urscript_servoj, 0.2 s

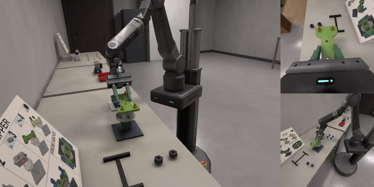R joints 1 36 84 56 49 84, 613 93 1018, 36 62 -69, 87 -50 0, 43. Torso joints 487. Base. Camera 1111 656 1323, -69 -64 -35, -67 74 -5
servoj([0.0213, 0.6279, 1.4693, 0.9833, 0.8620, 1.4683])
rq_move(155)
set_torso([0.487])
set_base([0.000, 0.000, 0.0000])

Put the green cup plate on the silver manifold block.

servoj([0.0225, 0.6350, 1.4731, 0.9919, 0.8569, 1.4551])
rq_move(198)
set_base([0.000, 0.000, 0.0004])
